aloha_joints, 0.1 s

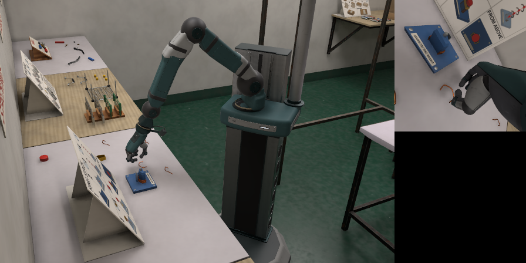R joints 49 41 116 -1 -24, 381 -369 31, -29 -3 -96, 84 -48 -24, 3, tips 18 34 106, 18 60 108, 7 44 74. Torso joints 705. Base. Camera 1541 435 916, -80 -37 -47, -42 91 2
[0.856, 0.714, 2.019, -0.019, -0.413, 0.03, 0.018, 0.034, 0.106, 0.018, 0.060, 0.108, 0.007, 0.044, 0.074, 0.705, 0.000, 0.000, 0.000]

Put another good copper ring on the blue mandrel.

[0.879, 0.710, 2.072, -0.136, -0.246, 0.03, 0.018, 0.034, 0.106, 0.018, 0.061, 0.108, 0.007, 0.044, 0.074, 0.705, 0.000, 0.000, 0.000]
